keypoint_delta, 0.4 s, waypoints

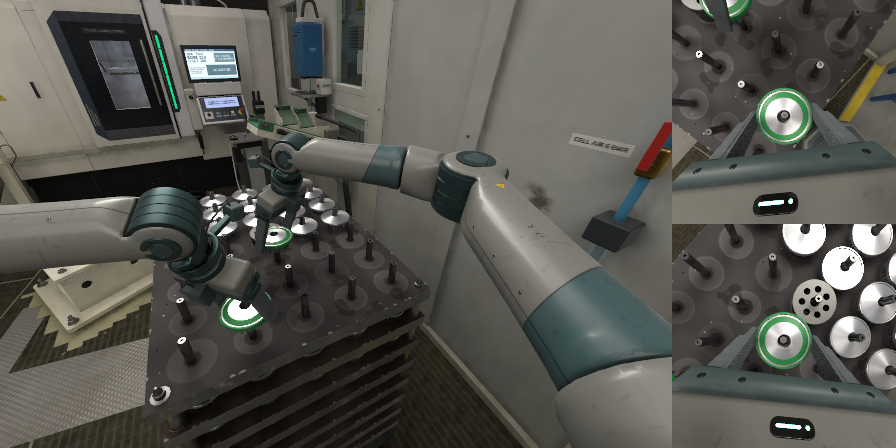R -165 421 607, -29 94 17, 50 0 87, 97. L -172 419 364, 11 94 33, 94 0 -33, 97. Base. Camera 560, 0 53 85, 100 0 0

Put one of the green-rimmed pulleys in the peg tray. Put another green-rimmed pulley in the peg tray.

R501553500504500510494500492 L500553500489500503509500496 B500500500
